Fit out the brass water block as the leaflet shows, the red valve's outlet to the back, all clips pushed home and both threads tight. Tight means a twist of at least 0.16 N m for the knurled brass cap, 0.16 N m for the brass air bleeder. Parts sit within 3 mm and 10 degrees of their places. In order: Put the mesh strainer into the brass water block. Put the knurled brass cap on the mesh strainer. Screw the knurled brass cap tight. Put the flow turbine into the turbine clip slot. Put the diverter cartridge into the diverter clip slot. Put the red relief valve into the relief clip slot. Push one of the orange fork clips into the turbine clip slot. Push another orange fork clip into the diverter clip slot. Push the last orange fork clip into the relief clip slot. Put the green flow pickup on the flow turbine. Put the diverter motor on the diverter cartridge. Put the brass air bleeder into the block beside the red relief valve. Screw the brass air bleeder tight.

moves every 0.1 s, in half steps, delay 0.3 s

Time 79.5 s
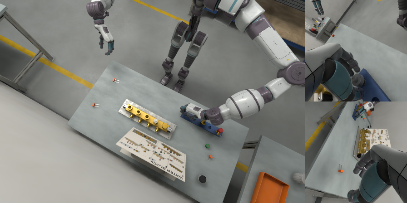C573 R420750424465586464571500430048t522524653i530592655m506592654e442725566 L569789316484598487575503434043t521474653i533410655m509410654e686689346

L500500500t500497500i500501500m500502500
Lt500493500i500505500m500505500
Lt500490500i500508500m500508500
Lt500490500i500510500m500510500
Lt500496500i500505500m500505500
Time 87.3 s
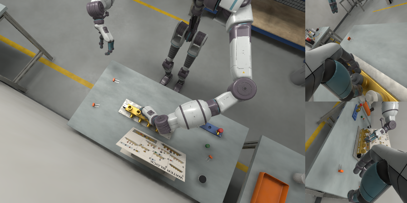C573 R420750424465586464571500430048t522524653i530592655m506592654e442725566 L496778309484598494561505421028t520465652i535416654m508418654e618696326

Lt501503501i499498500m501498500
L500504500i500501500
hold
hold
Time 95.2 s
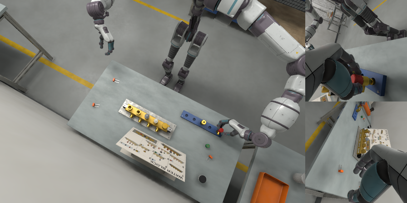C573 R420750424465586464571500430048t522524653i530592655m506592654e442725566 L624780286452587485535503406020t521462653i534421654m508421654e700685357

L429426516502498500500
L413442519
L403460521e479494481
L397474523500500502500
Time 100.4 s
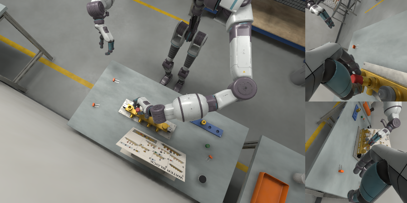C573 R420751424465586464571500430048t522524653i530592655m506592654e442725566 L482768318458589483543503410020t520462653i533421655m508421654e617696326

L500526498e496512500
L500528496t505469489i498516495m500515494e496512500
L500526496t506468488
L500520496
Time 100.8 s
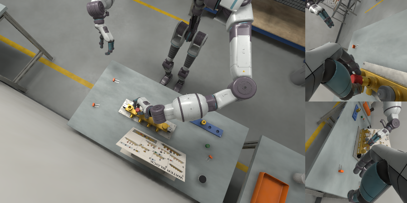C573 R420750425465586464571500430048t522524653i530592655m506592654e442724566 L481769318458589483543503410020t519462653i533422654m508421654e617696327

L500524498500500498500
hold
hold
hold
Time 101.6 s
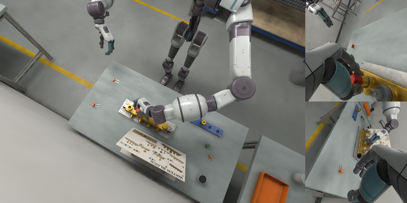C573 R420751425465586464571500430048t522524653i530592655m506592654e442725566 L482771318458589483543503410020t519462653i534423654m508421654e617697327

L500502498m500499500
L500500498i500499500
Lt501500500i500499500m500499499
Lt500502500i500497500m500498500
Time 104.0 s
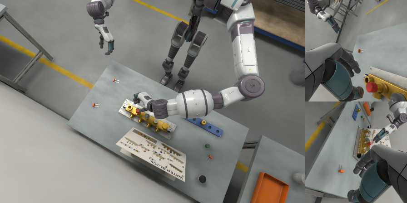C573 R420750424465586464571500430048t522524653i530592655m506592654e442725566 L484754322459590483543503410036t521471653i534414654m509413654e621687325

hold
L500498500
hold
hold
hold
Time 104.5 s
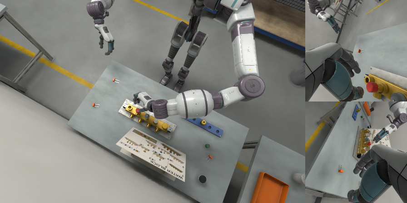C573 R420750424465586464571500430048t522524653i530592655m506592654e442725566 L483754322459590483543503410036t521471653i534414654m509413654e621687325

hold
Lt500504502i499493502m499505497
Lt500517503i496479503m498520484
Lt501530501i492466500m498531460
Lt501533498i492469497m500523454
Lt501527496i493478495m501510464
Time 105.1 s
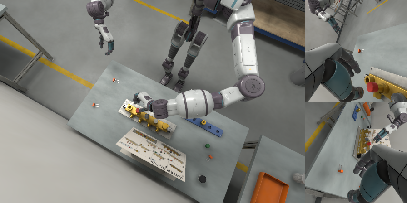C573 R420750424465586464571500430048t522524653i530592655m506592654e442725566 L483753322459590483543503410038t521472653i534413655m509415654e621687325

Li495489497m501502478
hold
Lm500501494
Lm500500498
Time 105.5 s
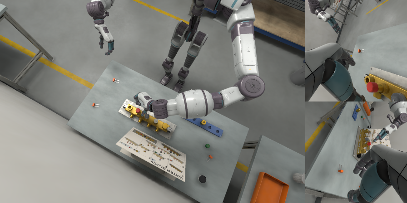C573 R420750424465586464571500430048t522524653i530592655m506592654e442725566 L483753322459590483543503410076t522507653i525375654m508445605e621687325

hold
L506502496t500492502i500503501
L525506485t500488502i500506502
L548510470500498502500t500486501i500509502
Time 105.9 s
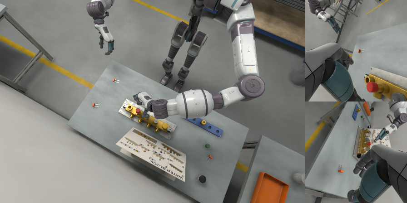C573 R420750424465586464571500430048t522524653i530592655m506592654e442725566 L483753322459590483543503410085t522514652i522370653m508446593e621687325

L570516456500494502500t500488500i500510501e564504505
L585518446500494502500t500490500i500510500e574502508
L591516443498494502500t499490500i499510500e576504510
L591522445498494502500t499490500i499510500e573508514
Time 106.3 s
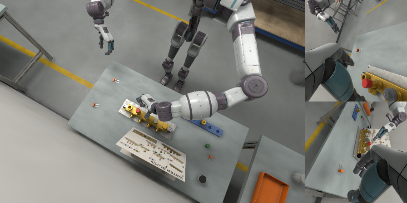C573 R420751424465586464571500430048t522524653i530592655m506592654e442725566 L490755317458589483544503410067t522500654i522379655m508446593e626688325

L589520443498494502500t500489500i500510500e569508516
L589518443t500490500i500510500e565506515
L591522443500494500500t500491500i500510500e561506517
L591522443498494502500t500492500i500510500e559504519
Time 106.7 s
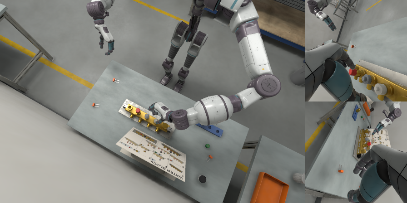C573 R420750424465586464571500430048t522524653i530592655m506592654e442725566 L510759305458588479548503412049t521488653i521392655m508446593e642689328

L589516441498494502500t500492500i501511500e555502519
L591522445498494500500t500493500i501511500e549504519
L589522445498494500500t501495499i501508499m500500499e547504519
L589516441498494502500t500501500i500502500m500500499e543500518
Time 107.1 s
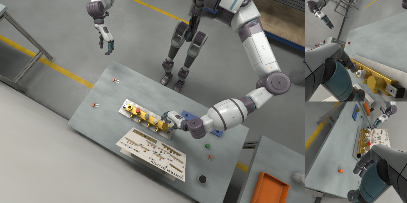C573 R420750424465586464571500430048t522524653i530592655m506592654e442725566 L529763292457587477551502414031t521477654i521404655m508446593e656690332

L591524445498494500500t500499500i500501500m501500500e537504516
L591522443498494500500t500494499i501507499m500500499e535504516
L589518443498494502500t500499500i500501500m500500501e529504516
L589522443498494502500e525506513
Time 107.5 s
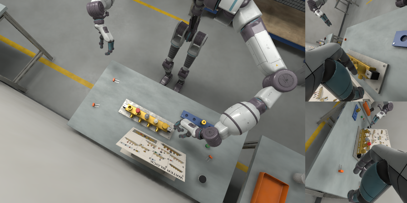C573 R420751424465586464571500430048t522524653i530592655m506592654e442725566 L549767281457587474555502416023t522472653i522412655m508446592e666691336

L589522443498494500500m500500501e519504511
L591528443498494500500t500501500e516508509
L587522443496494502500e512506509
L589526443498494500500e506508506
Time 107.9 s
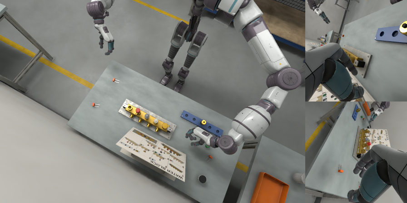C573 R420750424465586464571500430048t522524653i530592655m506592654e442725566 L569771268457586471558502419020t521471653i523414655m509446593e673692339

L589528443498492500500e500512502
L587534447498494500500e494516500
L581532446496494500500e486518497
L570538456498494500500
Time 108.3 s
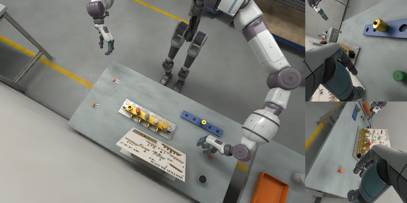C573 R420750424465586464571500430048t522524653i530592655m506592654e442725566 L588777256458585468562501421021t521471653i523413655m509446593e675694341

L550536469
L527530483498498498500e486526499
L508516492
hold
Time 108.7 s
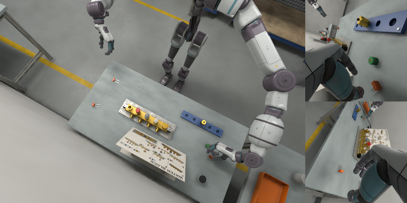C573 R420750424465586464571500430048t522524653i530592655m506592654e442725566 L605784245458584466565501424021t521471653i523413655m509446593e672698340

hold
hold
hold
hold
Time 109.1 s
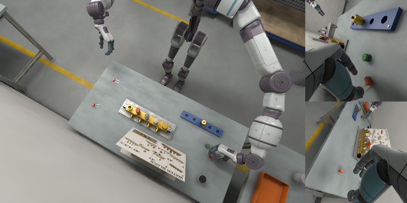C573 R420750424465586464571500430048t522524653i530592655m506592654e442725566 L607787243459584465565500424021t521471653i523413655m509446593e670702340

L498500498
hold
hold
L500502500
hold
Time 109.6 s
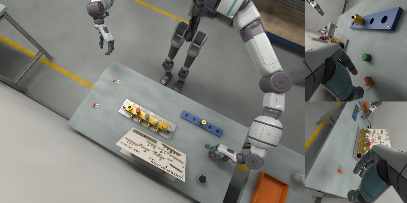C573 R420750424465586464571500430048t522524653i530592655m506592654e442725566 L607787243459584465565500424021t521471653i523413655m509446593e670702340

hold
L500508500502496502500
L500518502504490504500
L500530502506486506500e503528510
L502534500506484506500e501538512
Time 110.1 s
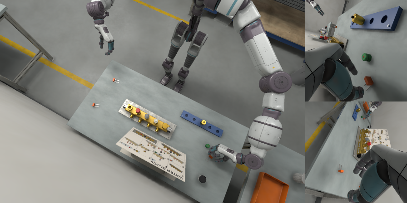C573 R420750424465586464571500430048t522524653i530592655m506592654e442725566 L607787243459584465565500424021t521471653i523413655m509446593e670702340

L502536500506486504500e499534510
L500526500504490504500e500524508
L500514502502494504500
hold
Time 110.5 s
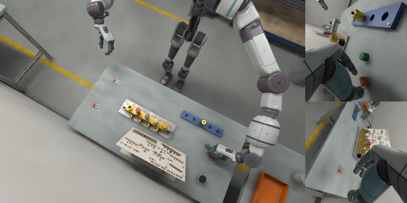C573 R420750424465586464571500430048t522524653i530592655m506592654e442725566 L607793243459584464572505430021t521471653i523413655m509446593e670707341

L500502500
hold
Lt500499500i500501500
L500500500500502500500t500496500i500505500
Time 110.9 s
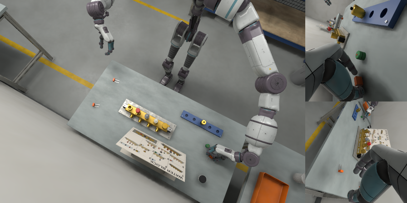C573 R420750424465586464571500430048t522524653i530592655m506592654e442725566 L607796244459584464575508434021t521471653i523413655m509446593e670711342

L500500498500506500500t500492500i501508500
Lt500490500i501510500
Lt500490500i501505500
Lt500501500
Lt501494498i501510497m500500498
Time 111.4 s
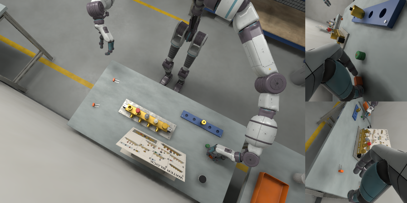C573 R420750424465586464571500430048t522524653i530592655m506592654e442725566 L607796243458584464574508433015t521467653i523418655m509446593e669711342

Lt502483494i503521493m500501496
Lt504471489i505529488
Li505527489m500500496
Lt503472490i505528489m500500496
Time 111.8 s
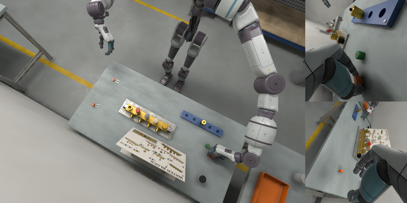C573 R420750424465586464571500430048t522524653i530592655m506592654e442725566 L607796243458584465573508432009t521463653i524422655m509446593e668711342

Lm500500496
L498482502m500500496
L498458502
L494430506t504472490m500500496
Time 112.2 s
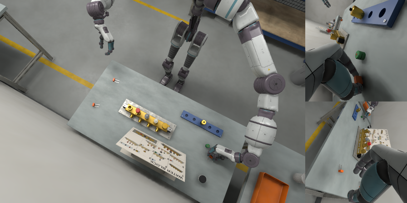C573 R420750424465586464571500430048t522524653i530592655m506592654e442725566 L607796243458584465573508432006t521461652i524424654m509446587e668711342

L485414515
L470410528500498500500m500500497e555450517
L458414540500496500500m500499497e555450519
L445428551500496500500e549460521
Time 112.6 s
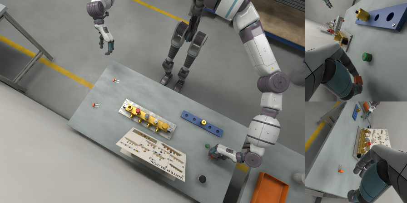C573 R420750424465586464571500430048t522524653i530592655m506592654e442725566 L606788244458584465573508433006t521461652i524424654m509446583e673707343

L435442559500496500500e541468520
L426454566502494502500e533472516
L424464568502494502500
L422476570500494502500
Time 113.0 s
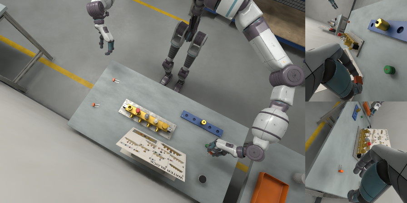C573 R420750424465586464571500430048t522524653i530592655m506592654e442725566 L597770252460584463575507435006t521461652i524424654m509445579e684697347

L420482570500494502500
L420488574502494502500
L420492574500494502500
L420496572500494502500e494496496
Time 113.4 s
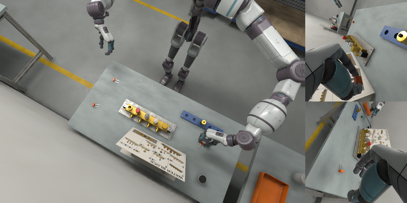C573 R420750424465586464571500430048t522524653i530592655m506592654e442725566 L581762266462584461579507439006t521461652i524424654m509445579e691692350

L420498572500494502500e487496489
L420500574500494500500e483500487
L420506574500494500500e479506485
L420504572500494502500e471504480
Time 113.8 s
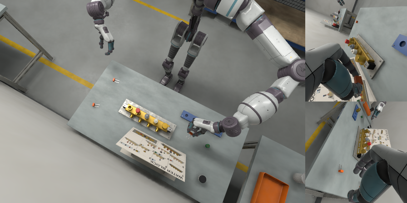C573 R420750424465586464571500430048t522524653i530592655m506592654e442724566 L564760282464584459582507443006t521461652i524424654m509445579e691692350

L420506572500494502500
L420508574500494500500
L422512572502494500500
L422520570502494502500
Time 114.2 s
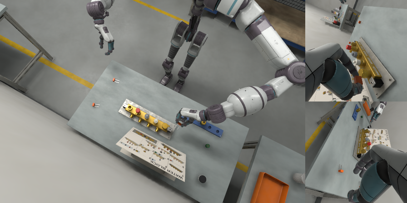C573 R420750424465586464571500430048t522524653i530592655m506592654e442724566 L547761297466584457585507447006t521461652i524424654m509445579e686692347

L426528568500494502500
L443536553500494500500
L462542534500496500500
L481552513
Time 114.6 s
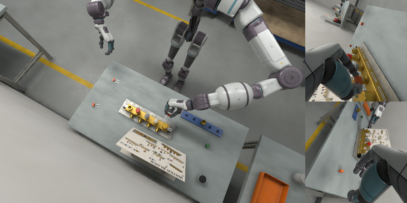C573 R420750424465586464571500430048t522524653i530592655m506592654e442724566 L530764312468584456587507451006t521461652i524424654m509445579e677696342

L494558500e486522499
L495546490e486512497
L491528483
L493512486
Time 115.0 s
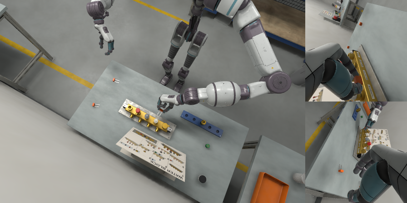C573 R420750424465586464571500430048t522524653i530592655m506592654e442724566 L521773320470584455589507454006t521461652i524424654m509445579e669703339

hold
hold
hold
hold
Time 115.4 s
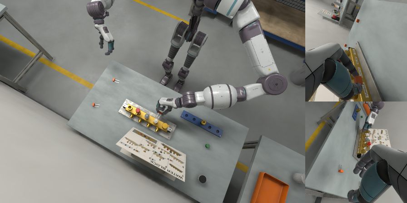C573 R420750424465586464571500430048t522524653i530592655m506592654e442724566 L519780318470584455588507454006t521461652i524424654m509445579e666705339

hold
L498500498500498502500
L498500496498494504500
L498500494498492506500
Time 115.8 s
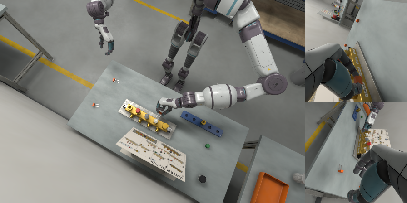C573 R420750424465586464571500430048t522524653i530592655m506592654e442725566 L519780318469584455588507454006t521461652i524424655m509445579e666705339

L496500492t506472490m500499500
L497502490498498502500
L495500490
L494500492500498500500
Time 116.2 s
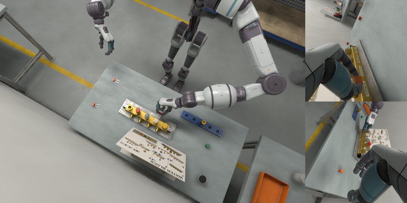C573 R420750424465586464571500430048t522524653i530592655m506592654e442725566 L519780317469583453590510457006t521461652i524424655m509445579e667707340

L494498492
L496500494
L498500494
L498500494
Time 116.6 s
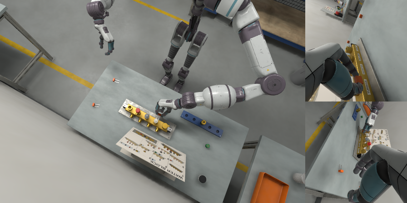C573 R420750424465586464571500430048t522524653i530592655m506592654e442725566 L518780315469582452590510458007t523462653i524424654m509444579e666708340

L496500492
L496500492
L496500494t503472490
L496500496
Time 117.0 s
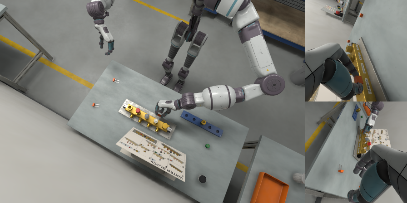C573 R420750424465586464571500430048t522524653i530592655m506592654e442725566 L517780313469582452590510458007t523462653i524424654m509444579e665708339

hold
hold
hold
hold
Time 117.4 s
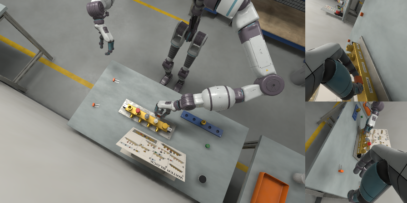C573 R420750424465586464571500430048t522524653i530592655m506592654e442725566 L516780312469582452590510458007t522462653i524424654m509444579e664708339

hold
L502500502
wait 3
L498500498
L496500494
L495500490
L495500490
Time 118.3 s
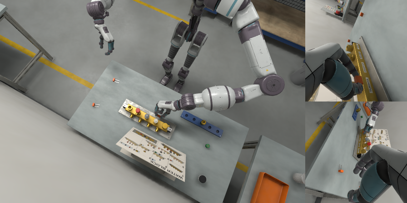C573 R420750424465586464571500430048t522524653i530592655m506592654e442725566 L517780312469582452590510458007t522462653i524424654m509444579e664708339

L495500490
L495500490
L495500490
L495500490
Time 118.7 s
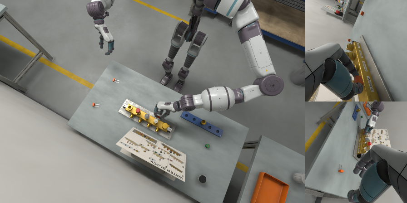C573 R420750424465586464571500430048t522524653i530592655m506592654e442725566 L516780310469582452590510458007t522462653i524424654m509444579e663707338

L495500490
L495500490
L495500488
L493500484
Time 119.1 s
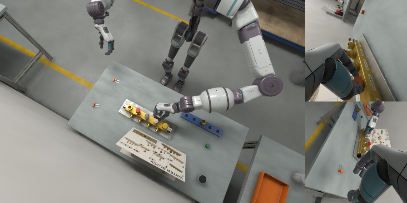C573 R420750424465586464571500430048t522524653i530592655m506592654e442724566 L514780308469582452590510458007t522462653i524424654m509444579e661707337

L491502483
L493502484
hold
hold
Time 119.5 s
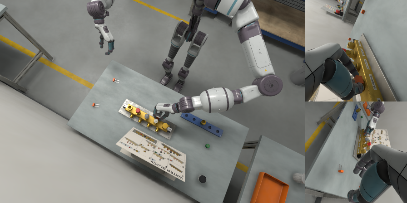C573 R420750425465586464571500430048t522524653i530592655m506592654e442725566 L514780307469583453590509458007t524462653i525424654m509444579e660707337

L497502490t500482495i502517494
L498500496t500497499i500503499
L498500498t500501500i500499500
L500500500
Lt500500499i500499500
Lt500500499
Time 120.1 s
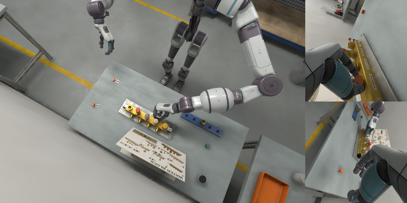C573 R420750424465586464571500430048t522524653i530592655m506592654e442725566 L514780308470583452590509458008t524463653i525424655m509444579e661707337

Lt500503500i500497500
Lt499505501i499493500m500501506
Lt498505501i498493500m500502509
R500498502 L500498502t498501500i499497500m500502509
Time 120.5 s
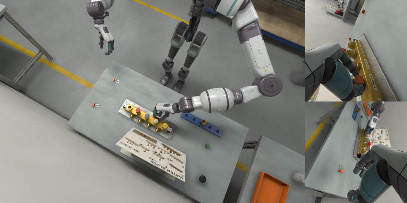C573 R420750424465586464571500430048t522524653i530592655m506592654e442725566 L514780308469582452590509458012t524465652i524422655m509444579e661707337

R495486510500502500500 L504488508t498502500i499497500m500500507
R489474521500506500500 L507476514m500500503
R478466545500512500500 L501466516500498500500m500500503
R469466564502516500500 L487462519502494500500m500500503
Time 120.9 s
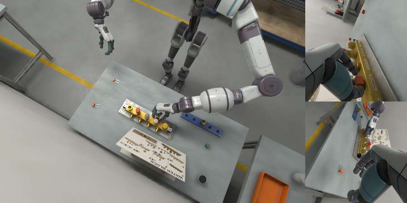C573 R420750425465586464571500430048t522524653i530592655m506592654e442724566 L514779308469582452590510458018t522469653i523415655m509447588e661707337

R462468576502520500500 L464462532504482496500
R458472582500522500500 L443464549506472494500e448536491
R456476584500522500500 L427474560506462494500e422554492
R454478584502522500500 L420480566506456496500e398566495
